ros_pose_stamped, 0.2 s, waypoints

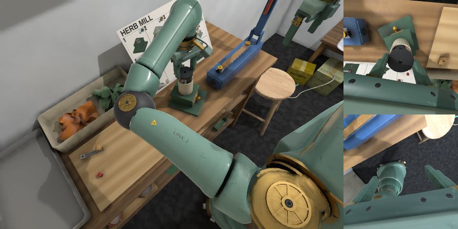R 424 -238 245, 0 0 -100, 0 -100 0, 110. L 551 141 172, 0 0 -100, -7 100 0, 57. Base. Camera 158 376 641, 47 -19 -86, -48 -87 -7
right_pose: {position: {x: 0.4237, y: -0.2381, z: 0.2454}, orientation: {x: -1.000, y: 0.000, z: 0.000, w: 0.000}}
right_gripper: {position: 0.1100}
left_pose: {position: {x: 0.5509, y: 0.1406, z: 0.1723}, orientation: {x: 0.033, y: -0.999, z: 0.000, w: 0.001}}
left_gripper: {position: 0.0565}
base: {forward: 0.0000, left: 0.0000, turn_left: 0.000}

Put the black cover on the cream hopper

left_pose: {position: {x: 0.5501, y: 0.1405, z: 0.1676}, orientation: {x: 0.033, y: -0.999, z: -0.001, w: 0.000}}
left_gripper: {position: 0.0465}
base: {forward: 0.0000, left: 0.0002, turn_left: 0.000}
